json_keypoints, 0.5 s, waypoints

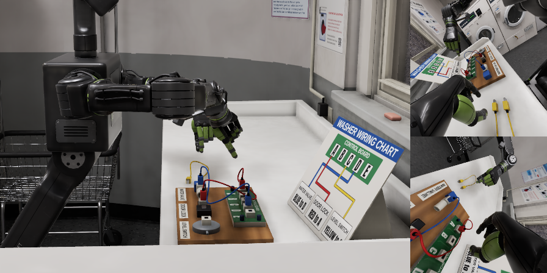R 434 -22 1029, 47 3 -88, -7 100 0, 17, tips 15 24 125, 16 69 126, 6 44 74, -10 40 66, -22 39 60. L 335 281 964, 1 -18 -98, -23 96 -17, 17, tips 15 -24 125, 15 -70 126, 7 -43 74, -10 -40 66, -22 -39 59. Base. Camera 376 -1820 1478, -1 98 -22, 100 1 0
{"right": {"points": [378.1, -26.1, 1135.0, 435.6, -40.6, 1029.0, 432.9, -3.4, 1029.0], "thumb": [15.3, 24.2, 124.5], "index": [15.6, 68.9, 125.6], "middle": [6.0, 44.1, 74.4], "ring": [-9.8, 40.4, 65.8], "little": [-21.6, 38.9, 59.7]}, "left": {"points": [334.2, 302.4, 1082.0, 330.9, 298.9, 960.6, 339.5, 263.2, 967.2], "thumb": [15.4, -24.2, 124.5], "index": [15.2, -69.7, 125.5], "middle": [6.6, -43.2, 74.3], "ring": [-9.8, -40.5, 65.9], "little": [-21.5, -39.5, 59.3]}, "base": [0.0, 0.0, 0.000]}

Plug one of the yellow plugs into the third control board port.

{"right": {"points": [378.3, -25.9, 1134.2, 435.6, -40.7, 1028.1, 432.9, -3.4, 1028.1], "thumb": [15.2, 24.4, 124.5], "index": [15.4, 69.6, 125.5], "middle": [5.9, 44.1, 74.2], "ring": [-9.8, 40.5, 65.8], "little": [-21.4, 38.9, 59.7]}, "left": {"points": [350.8, 308.6, 1063.1, 319.1, 276.7, 950.3, 347.2, 252.9, 955.2], "thumb": [15.6, -23.6, 124.5], "index": [15.2, -69.9, 125.6], "middle": [6.6, -43.3, 74.5], "ring": [-9.8, -40.5, 65.7], "little": [-21.4, -39.4, 59.0]}, "base": [0.1, 0.0, 0.000]}
